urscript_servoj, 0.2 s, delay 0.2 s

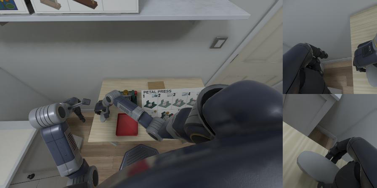R joints -27 24 0 66 23 -60 -40, 481 82 88, 0 0 -100, 48 88 0, 45, tips 16 16 124, 24 77 126, 7 76 125, -10 43 56, -22 42 50. L joints -7 14 -2 121 -5 -98 7, 443 157 281, 0 0 -100, -100 0 0, 72, tips 15 12 123, 16 -106 124, 6 -43 74, -10 -40 66, -21 -39 60. Torso joints 759. Base. Head -27 57. Camera 96 -31 788, 49 -25 -84, -46 -89 0
servoj([-0.4767, 0.4153, 0.0005, 1.1518, 0.4019, -1.0444, -0.7046]) # right
rq_move(134) # right
set_thumb([0.016, 0.016, 0.124]) # right
set_index([0.024, 0.077, 0.126]) # right
set_middle([0.007, 0.076, 0.125]) # right
set_ring([-0.010, 0.043, 0.056]) # right
set_little([-0.022, 0.042, 0.050]) # right
servoj([-0.1285, 0.2361, -0.0313, 2.1158, -0.0907, -1.7119, 0.1186]) # left
rq_move(64) # left
set_thumb([0.015, 0.012, 0.123]) # left
set_index([0.016, -0.106, 0.124]) # left
set_middle([0.006, -0.043, 0.074]) # left
set_ring([-0.010, -0.040, 0.066]) # left
set_little([-0.021, -0.039, 0.060]) # left
set_torso([0.759])
set_base([0.000, 0.000, 0.0000])
set_head([-0.4725, 0.9885])

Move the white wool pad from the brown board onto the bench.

servoj([-0.5085, 0.3961, 0.0747, 1.1295, 0.4305, -1.0462, -0.8209]) # right
rq_move(174) # right
set_thumb([0.018, 0.034, 0.121]) # right
set_index([0.023, 0.066, 0.124]) # right
set_middle([0.006, 0.069, 0.123]) # right
set_ring([-0.011, 0.042, 0.056]) # right
set_little([-0.021, 0.041, 0.051]) # right
set_little([-0.021, -0.039, 0.059]) # left
